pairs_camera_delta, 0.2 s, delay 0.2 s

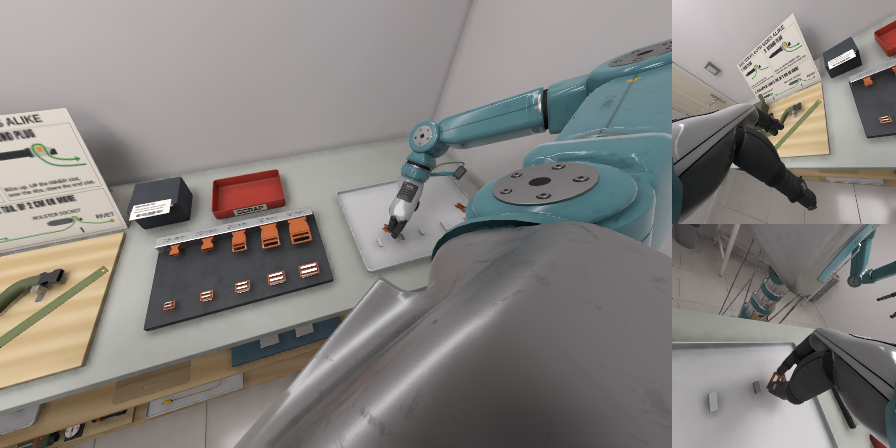R 155 18 606, 0 62 78, -55 65 -52, 5, tips 15 32 124, 16 60 125, 7 45 62. L -451 172 248, 0 62 78, 75 52 -41, 96, tips 15 12 123, 21 -106 124, 4 -106 125. Base. Head -49 52. Camera 528, 0 -62 -78

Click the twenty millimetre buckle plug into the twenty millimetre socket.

R: position x=-11 y=+9 z=-6 rotation rx=+0.0 ry=+8.5 rz=+10.8 grip=-5 thumb thumb_x=+3 thumb_y=+13 thumb_z=-4 index index_x=+1 index_y=-9 index_z=-3 middle middle_x=+0 middle_y=+0 middle_z=+0 | L: position x=+0 y=+0 z=+0
